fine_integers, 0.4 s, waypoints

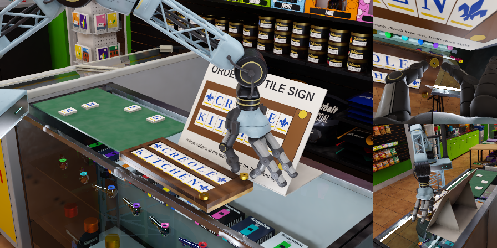R 882 -74 63, 1 -1 -100, 85 -53 1, 31, tips 0 -28 175, 30 124 157, 0 26 177, -30 124 157. Camera 817 -1238 678, -7 92 -39, 100 8 1
88156,-7367,6325,27410,15097,25,3127,0,-2839,17532,3034,12437,15735,0,2618,17749,-3034,12410,15733

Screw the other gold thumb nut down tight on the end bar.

88148,-7334,5276,27409,15102,27,2947,0,-2634,17586,3034,12434,15747,0,2413,17802,-3034,12368,15767
